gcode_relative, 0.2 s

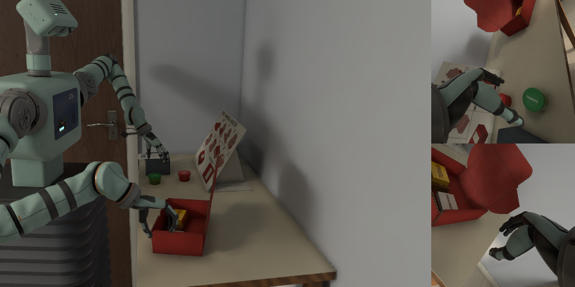R 406 -283 138, 20 -1 -98, 92 35 19, 40, tips 12 13 104, 18 66 105, 3 65 105. L 300 353 111, 12 17 -98, -83 55 -1, 81, tips 12 9 104, 18 -83 106, 3 -87 105. Base. Camera 529 -1098 610, 1 96 -28, 100 0 3

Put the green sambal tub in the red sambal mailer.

T1 G91 G1 X0.0 Y0.0 Z0.0 A0.0 B0.0 C0.0 S39.9
T2 G91 G1 X-2.6 Y8.2 Z-0.9 A0.1 B0.3 C-0.5 S80.6
